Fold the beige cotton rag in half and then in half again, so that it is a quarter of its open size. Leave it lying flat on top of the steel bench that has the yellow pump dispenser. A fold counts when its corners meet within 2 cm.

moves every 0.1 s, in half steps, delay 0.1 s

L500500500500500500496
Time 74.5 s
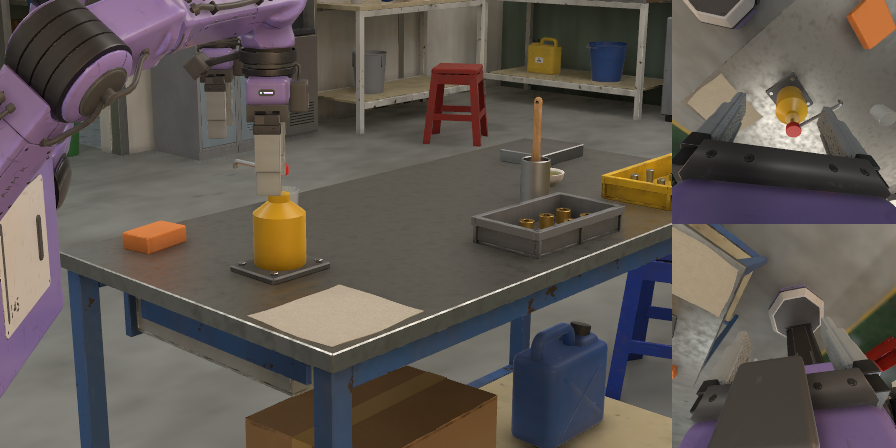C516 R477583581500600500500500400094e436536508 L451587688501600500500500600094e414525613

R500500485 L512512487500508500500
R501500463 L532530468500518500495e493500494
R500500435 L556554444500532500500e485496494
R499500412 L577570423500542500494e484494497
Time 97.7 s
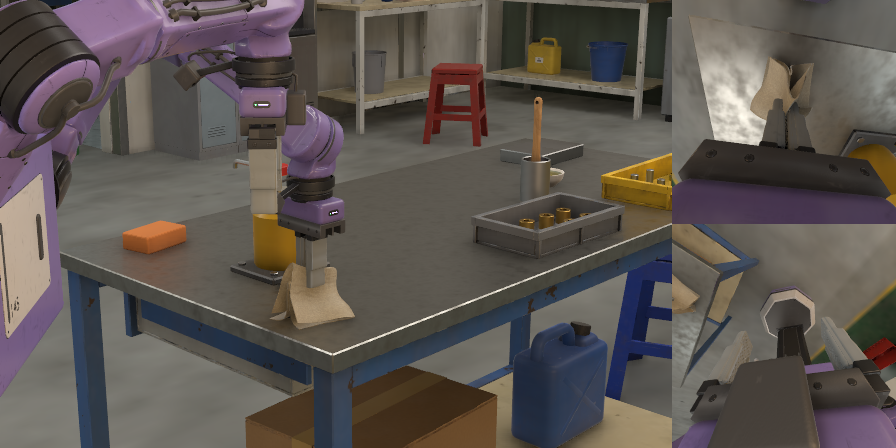C516 R477583561500600500500500400094e432535490 L487635641500600500432500574006e420539671

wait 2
L500474500500512500500
L502450499500526500500
L506430493500546500500
L510428486500560500500e489506516
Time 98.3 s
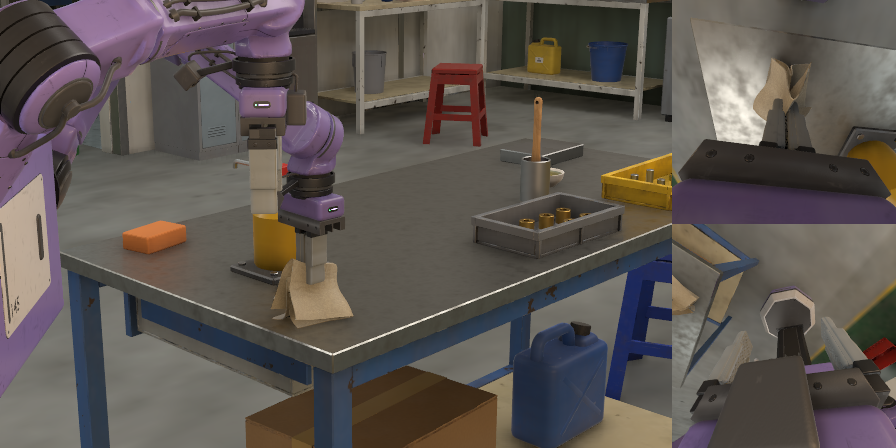C516 R477583561500600500500500400094e432535490 L488632641500600500435500576006e419539671

L521446479500574500500e506516514
L529466471499584502500e525526514
L535486467499590502500
L540494464499594502500
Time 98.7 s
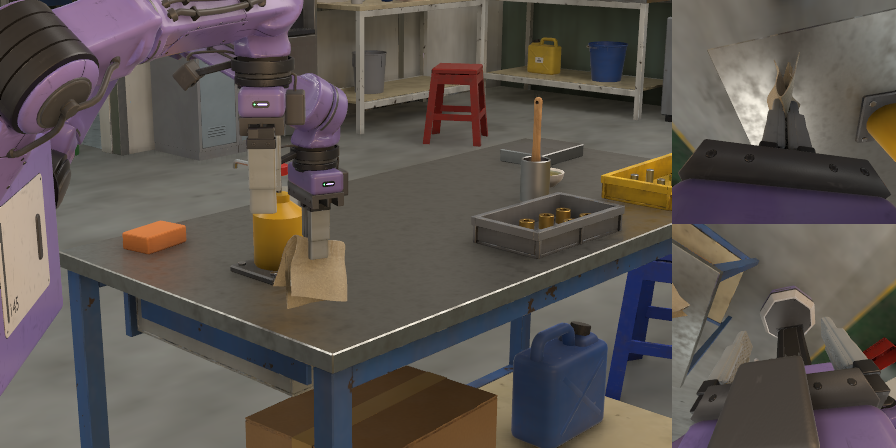C516 R476583561500600500500500400094e432535490 L490623639500600500465500594006e419540673

L541498462500594500500
L541500460500596500500
L539502459500596500500e548534493
L541502460498596499500
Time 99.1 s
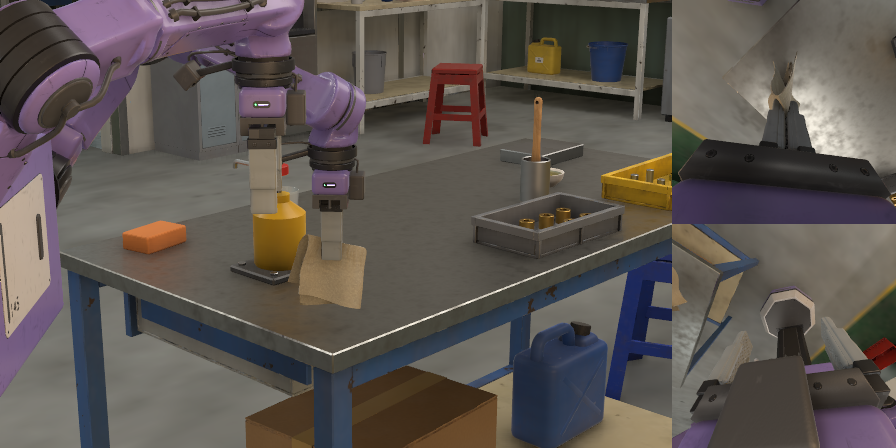C516 R477583561500600500500500400094e432535490 L496622633500600500513500599006e426545673

L541502460498596499500
L541502460498596499500
L541500460500596500500
L541500460500596500500e546534480
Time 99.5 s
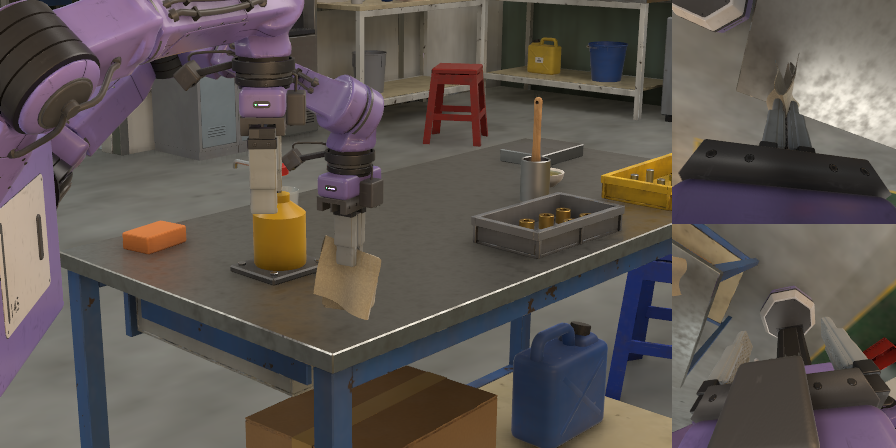C516 R477583561500600500500500400094e432535490 L502623627500600500560500580006e433550671

L541500460500596500500
L541502460498596499500
L539502459498598499500
L539502459498598499500
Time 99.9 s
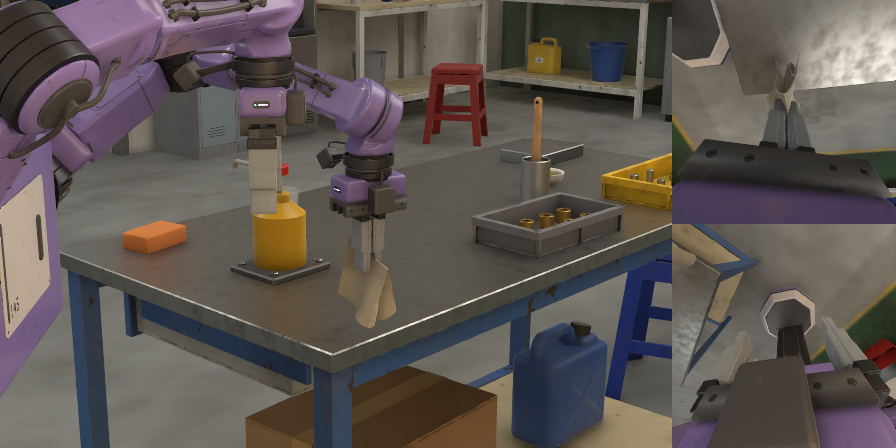C516 R477583561500600500500500400094e432535490 L508622621500600500591500542006e440554667

L539500459500598500500e540534470
L541500460500596500500e541536466
L541500460500596500500e542538464
L541502460500594500500
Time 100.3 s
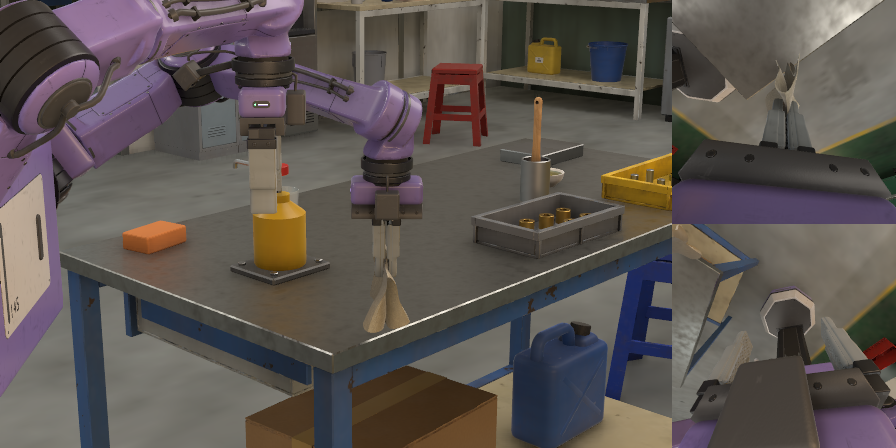C516 R477583561500600500500500400094e432535490 L514623615500600500600500492006e446559663

L539506461499592498500
L536514465495586494500
L528532471491570489500
L521552479483552480500
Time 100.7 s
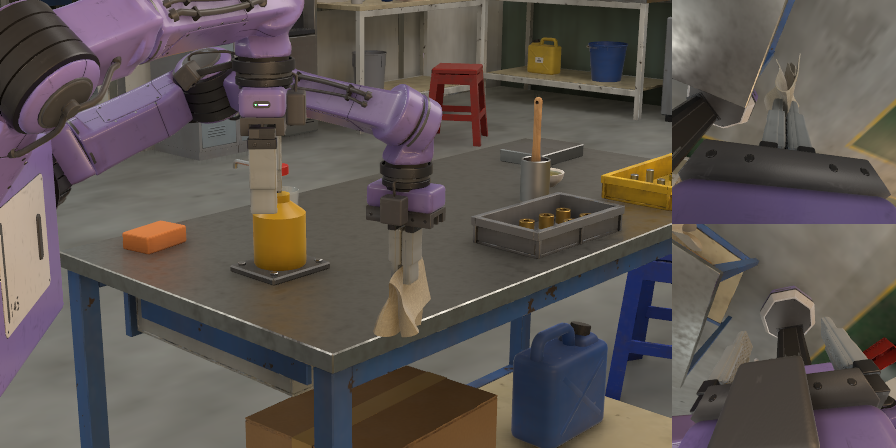C516 R477583561500600500500500400094e432535490 L520623609500600500584500446006e451565657

L512576489476530474500e488556563
L506592495470516468500
L498596501466506467500
L491590508466502467500
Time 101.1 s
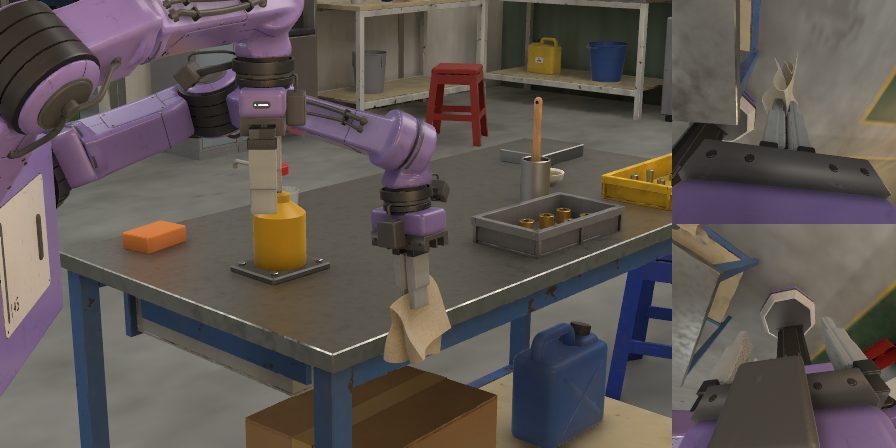C516 R477583561500600500500500400094e432535490 L523633607510599489569485430006e451572664

L480568519469500470500
L466544532474500476500
L454518543479500479500
L445502551482500482500
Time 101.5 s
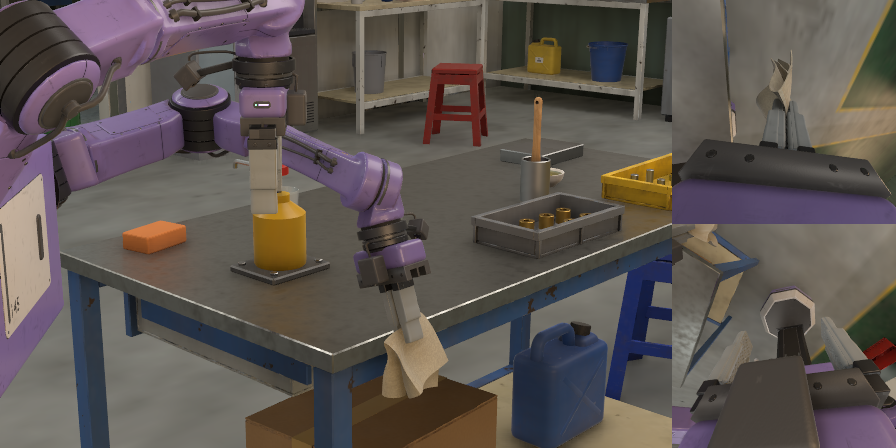C516 R477583561500600500500500400094e432535490 L521645609526593473565463433006e444580677

L444488556482500482500
L441482558480500482500
L440482561477500479500
L438486563475500478500
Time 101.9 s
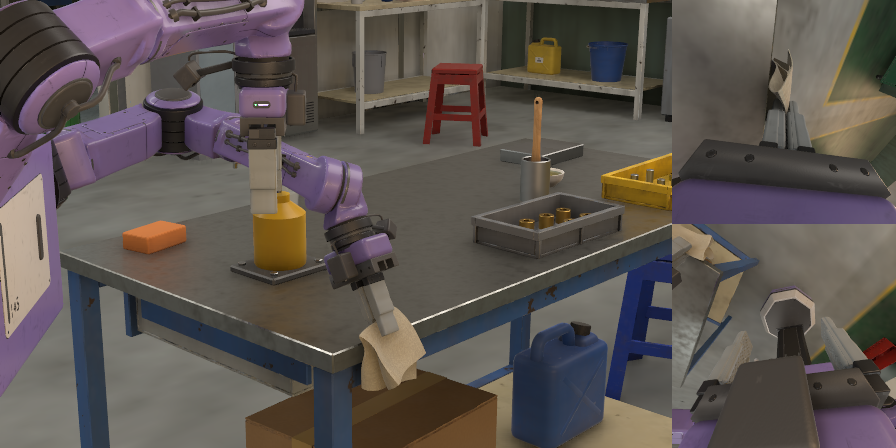C516 R477583561500600500500500400094e432535490 L513644617535587465560450437006e430583690

L435492564474500476500
L434498566475500478500
L433504566480500482500
L434504566485500487500
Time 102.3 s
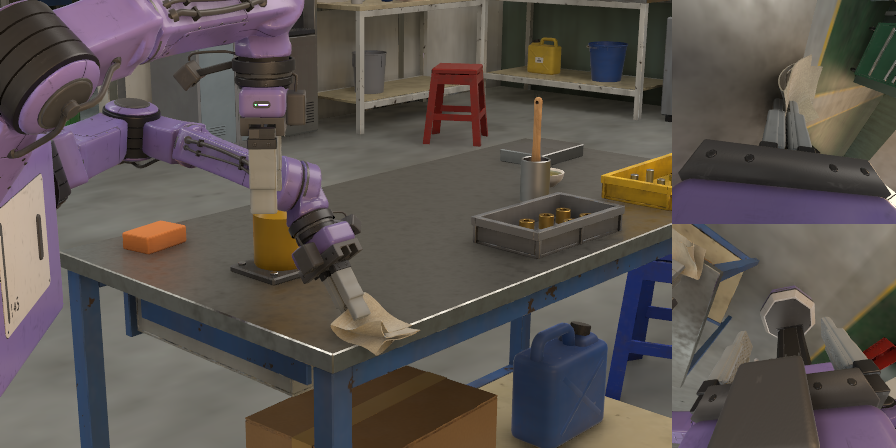C516 R477583561500600500500500400094e432535490 L503642627545577454553436445006e411589700

L440504561
L447504553
L464504537
hold
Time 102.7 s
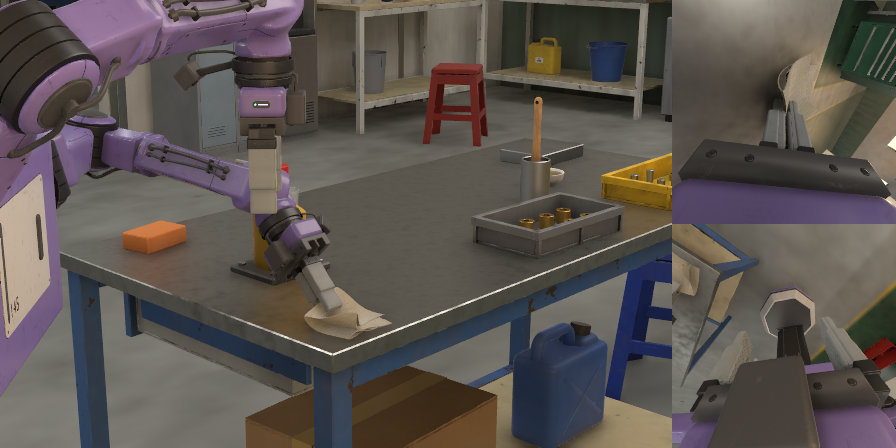C516 R477583561500600500500500400094e432535490 L494643636549571449549429449006e393593703

hold
L498500501
hold
hold
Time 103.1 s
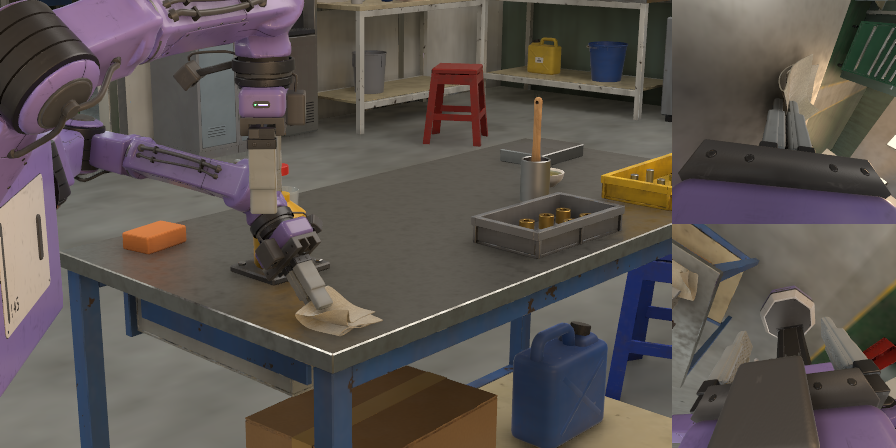C516 R477583561500600500500500400094e432535490 L491643639549571449549429449006e389594703

L498496501500500500513
L497494503500500500525
L494488507
L487488515502500501506
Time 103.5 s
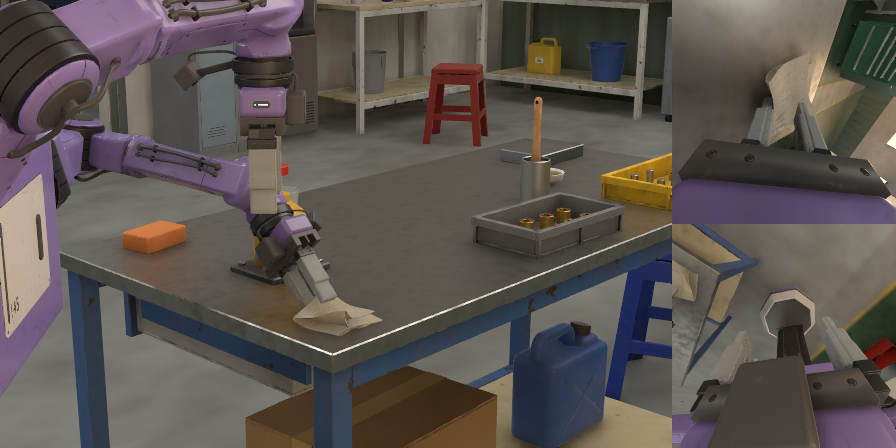C516 R477583560500600500500500400094e432535490 L491642639549570449549429449030e389594703

L479476523503500503500
L472464529507500506504
L468450532511500512500
L468442530518500518503
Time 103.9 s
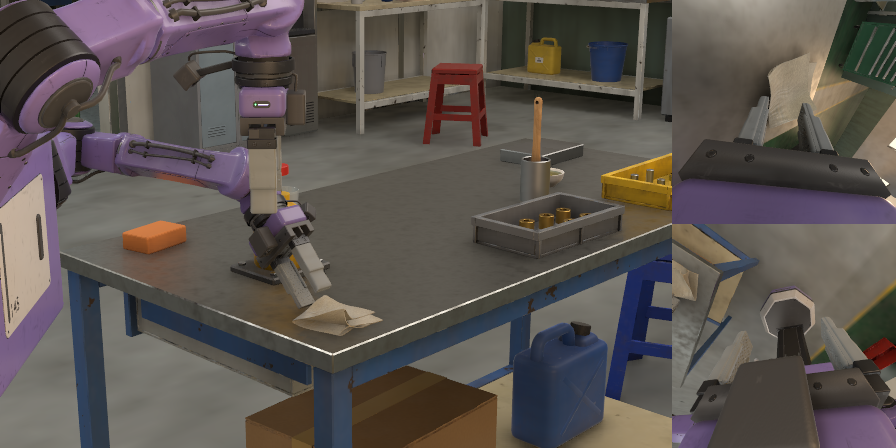C516 R477583561500600500500500400094e432535490 L488639642548572450550431448040e385595703

L480448519521500521500
L493458502524500524504
L506470487527500527500
L513474477531500530503
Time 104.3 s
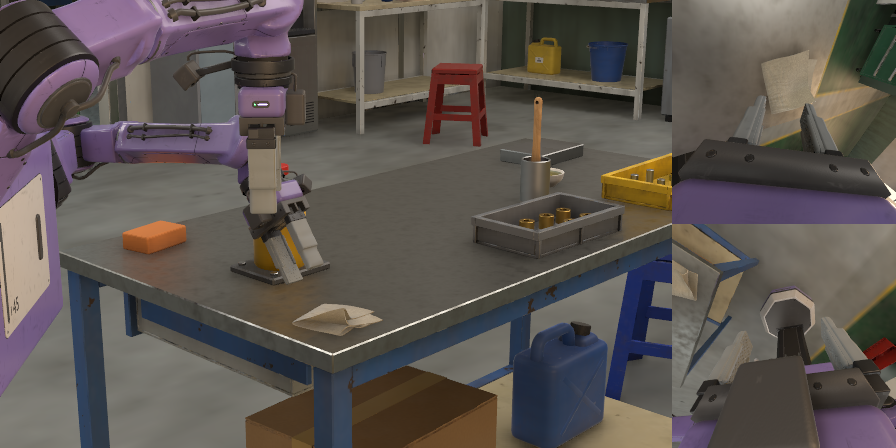C516 R476583561500600500500500400094e432535490 L485632645540582458557442442047e386594703

L517478472533500531500
L517482470535500531504
L517486470535500531500
L517488470535500531504e617462466
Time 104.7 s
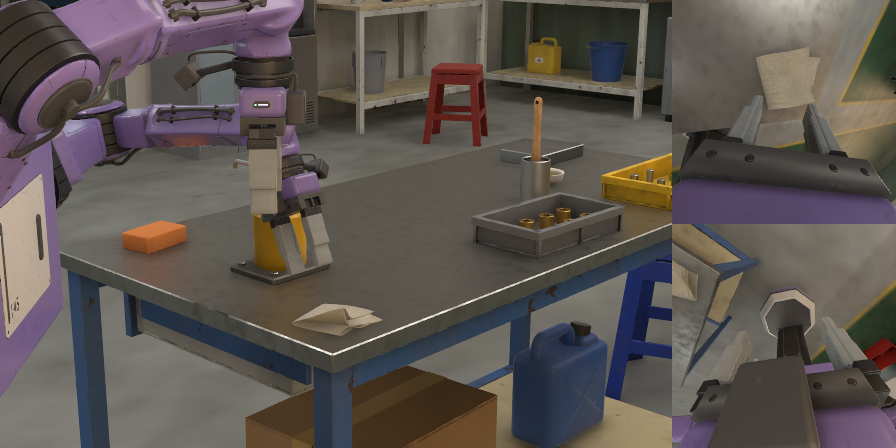C516 R477583561500600500500500400094e432535490 L487628641526593473565462434054e401589702

L517488470534500533500
L517490470532500532500
L515490471531500530500
L514492475526500524500
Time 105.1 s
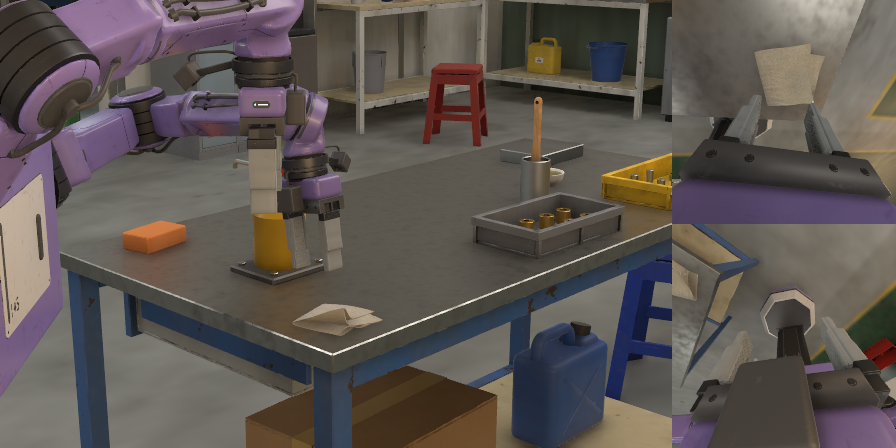C516 R477583561500600500500500400094e432535490 L490627636510599490569486429058e419583696

L509494484520500516500
L505496491512500510503
hold
hold
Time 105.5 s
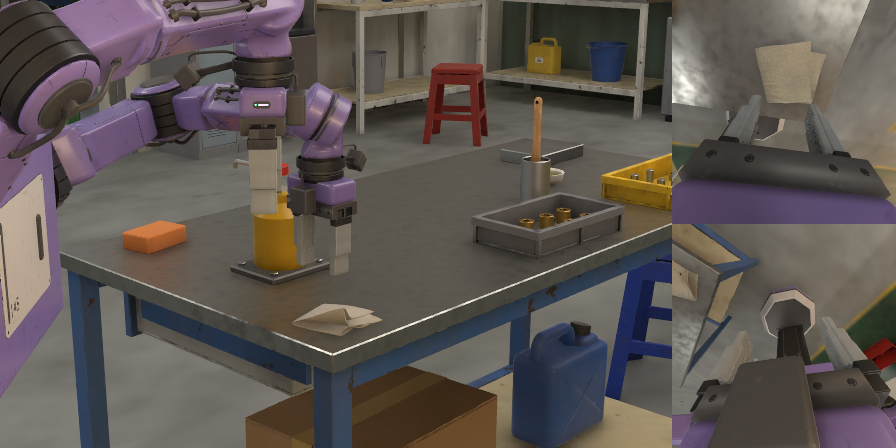C516 R477583561500600500500500400094e432535490 L491626634500600500570500428061e429578690

hold
hold
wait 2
L511518512500494500510
L522536523500488500524
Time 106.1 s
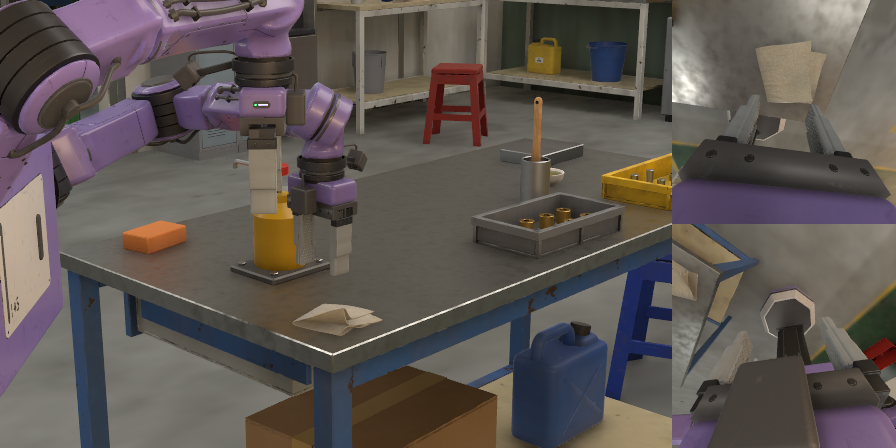C516 R477583561500600500500500400094e432535490 L491626634500600500570500428061e429578689

L535558537500482500500
L541570544500478500508
L541574544502480501500
L535574537502482501500e511530497
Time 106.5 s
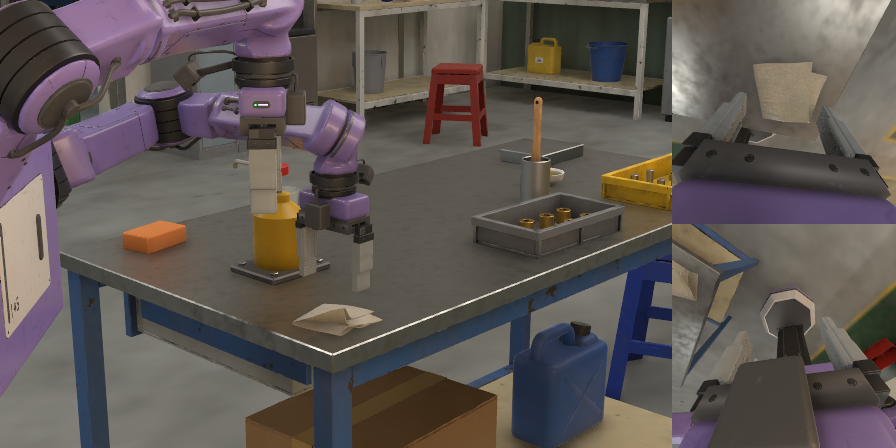C516 R477583561500600500500500400094e432535490 L496634639499600500576501435093e430580689

L524566526502488501500
L512556514500492500500
L506542508
L501530502
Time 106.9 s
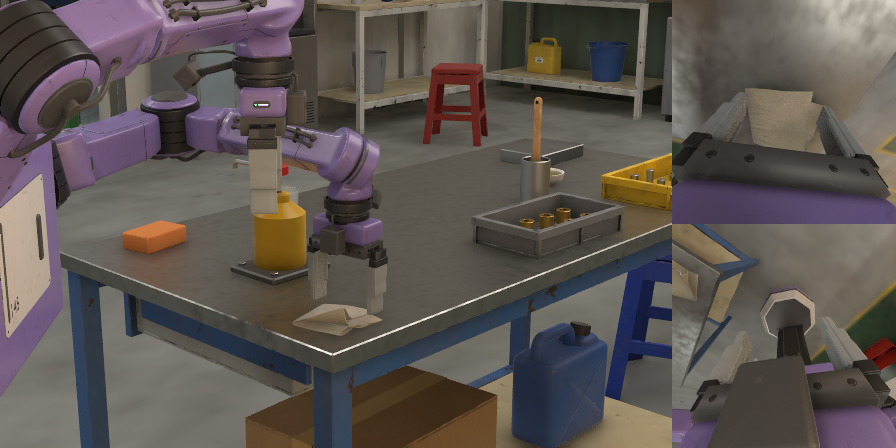C516 R477583561500600500500500400094e432535490 L500644643499600501580502440093e431584689

L500520500
L500514500
L498512499
R502500501
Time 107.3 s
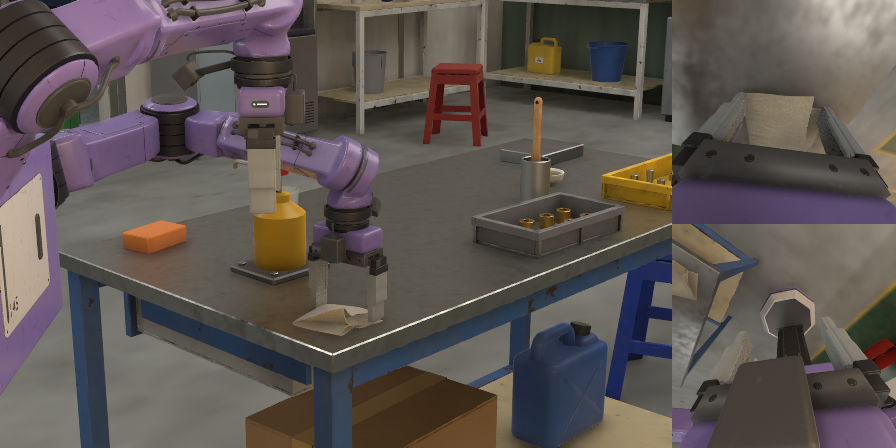C516 R476583561500600500500500400094e432535490 L500646643500600500580500440092e431585689

hold
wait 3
L499510502501500502500
L499510502501500502496
L499510504
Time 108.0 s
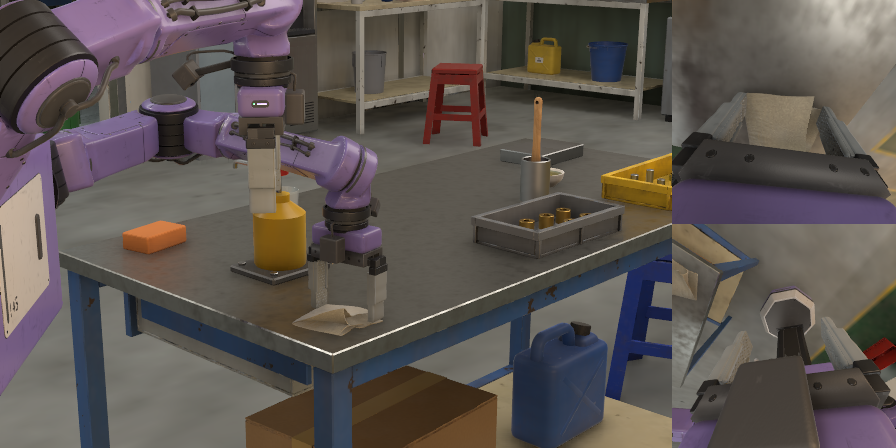C516 R476583561500600500500500400094e432535490 L500646643501600500580499441092e431585690

L497510503501496502493
L496510505
L496510507501494502497
L495510509501494502500
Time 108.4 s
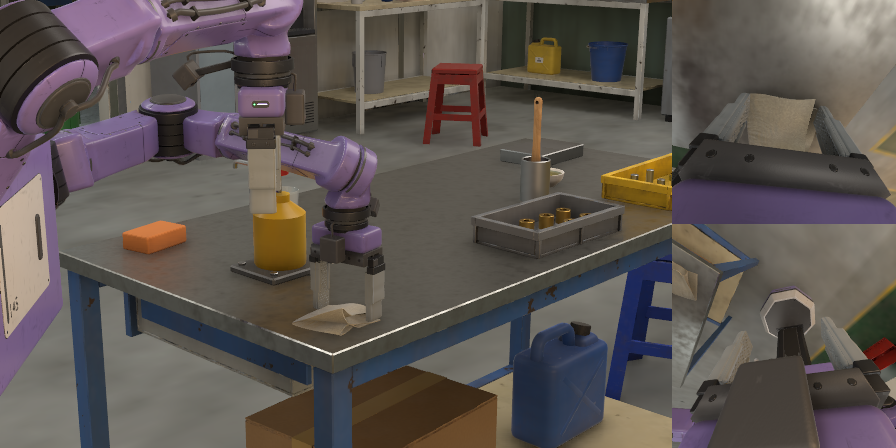C516 R476583561500600500500500400094e432535490 L500646643501600499581499441084e431585690

L495510509501492502496
L493510508
L495510509501494502500
hold
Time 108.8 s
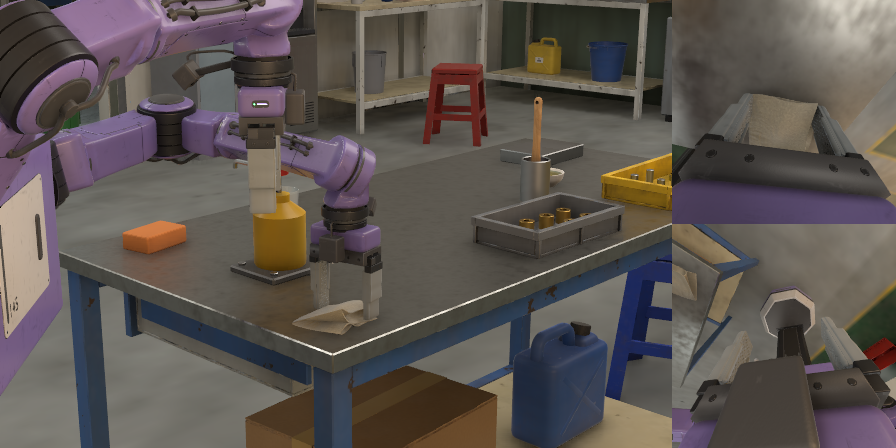C516 R476583561500600500500500400094e432535490 L500646644501600499583499444078e430585690

L498506508501496502500
L498496506
L499480504
L499452504
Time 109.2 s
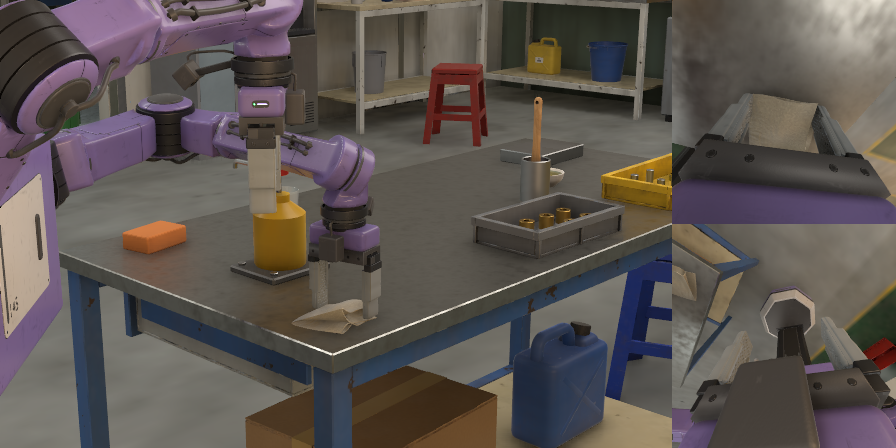C516 R476583561500600500500500400094e432535490 L500646645501600499584499446078e429585691

L499426498502500501500
L492418483502504501500e501476496
L486426462502510501500
L477436443500514500500
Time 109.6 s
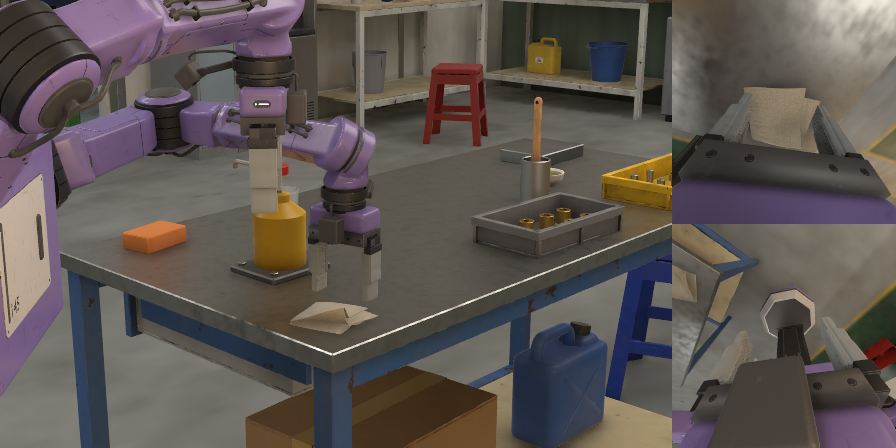C516 R477583561500600500500500400094e432535490 L499638645500600500584500446078e429582690

L474438432500518500500
L471442429500518500500
L474446434500516500500
L481462453
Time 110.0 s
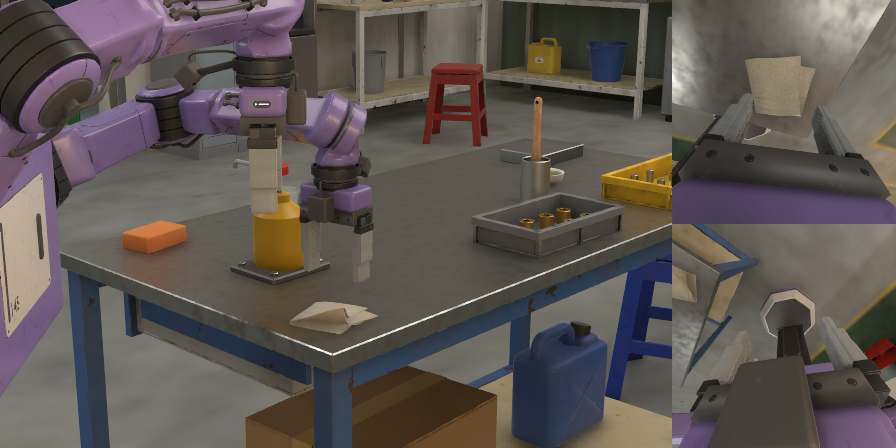C516 R477583561500600500500500400094e432535490 L496628636500600500580500439078e431578689

hold
hold
L499498498499502502500
hold
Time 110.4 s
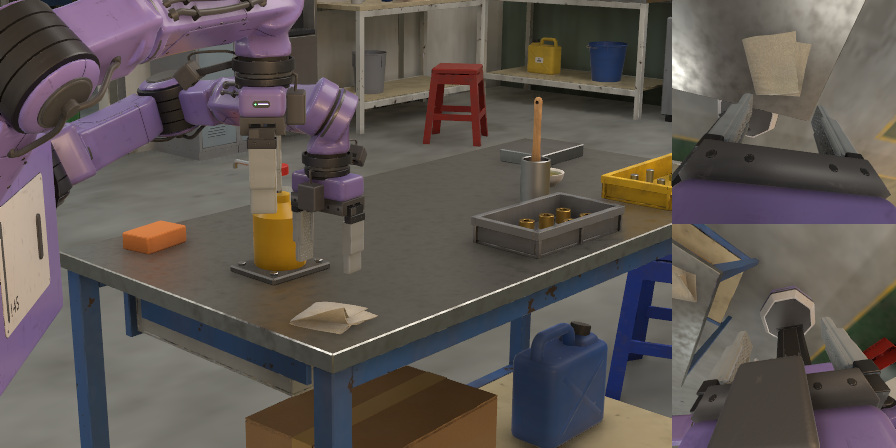C516 R477583561500600500500500400094e432535490 L493624630500600500577500436078e432575687

hold
hold
L501530504500486500468
L502560509500472500460
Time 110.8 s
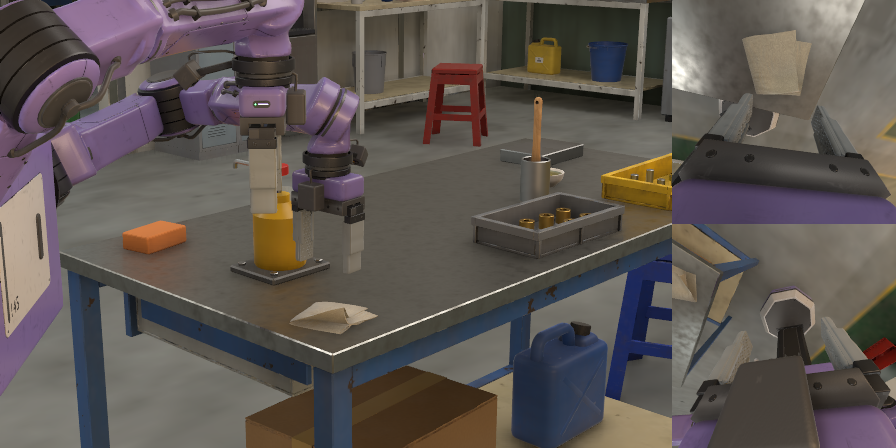C516 R477583561500600500500500400094e432535490 L493623630500600500576500435078e433575687

L500584513500464500460e497534510
L501588511501464498484
L499572504
L497552497501486498500
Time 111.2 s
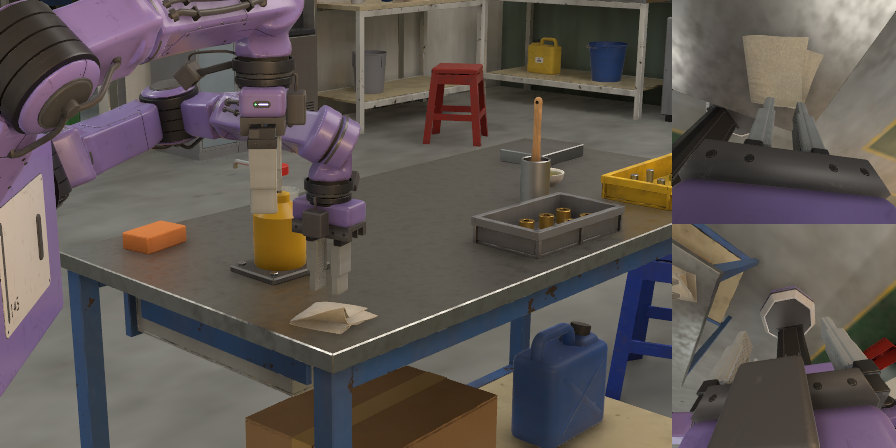C516 R477583561500600500500500400094e432535490 L494635631500600500586500449026e432579688

L494536492
L493530488
L493528488
L494526486
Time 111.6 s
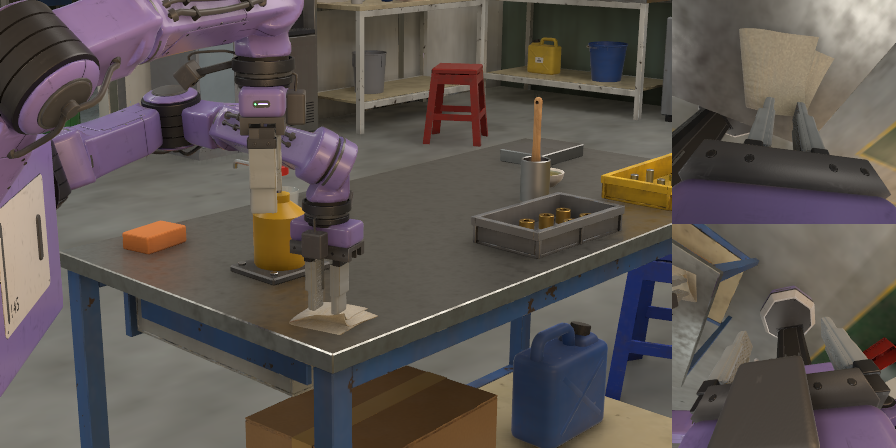C516 R477583561500600500500500400094e432535490 L493641630500600500588500453026e432581688

L493526488
L493526488
L495522490
L497518495
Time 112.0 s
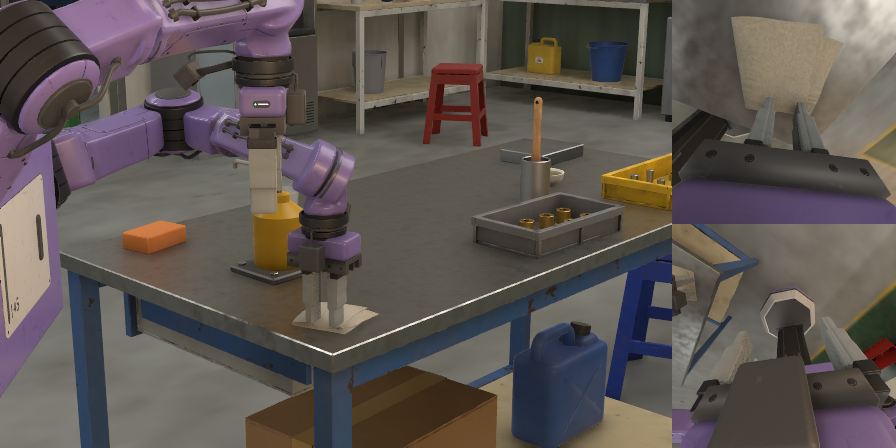C516 R477583561500600500500500400094e432535490 L492645628500600500588500453026e433582687

hold
L500510500
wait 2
L500498500
L501486502499500502505
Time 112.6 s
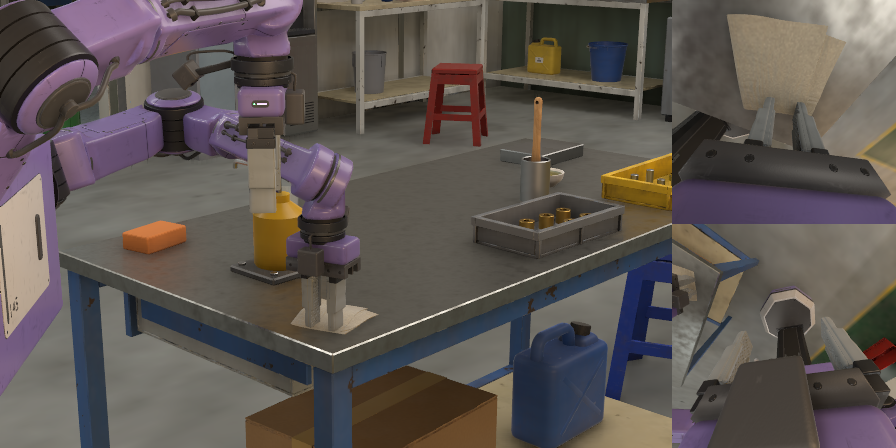C516 R476583561500600500500500400094e432535490 L492646628501600501588499453026e434583687

L503468503
L504450507499500502529e495490503
L511432518e490484505
L518424532500500500535
